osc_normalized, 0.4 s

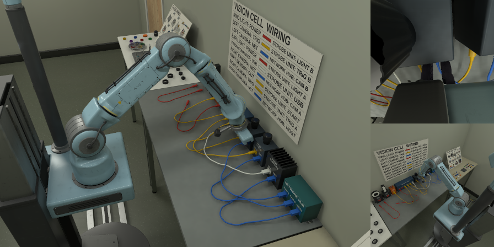R 664 6 41, 32 1 -95, 0 -100 -1, 14. Base. Camera 164 -847 863, 22 76 -61, 96 -29 -1

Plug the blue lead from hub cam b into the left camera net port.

[0.002, 0.008, -0.002, 0.000, 0.000, 0.000, 0.21, 0.000, 0.000, 0.000]
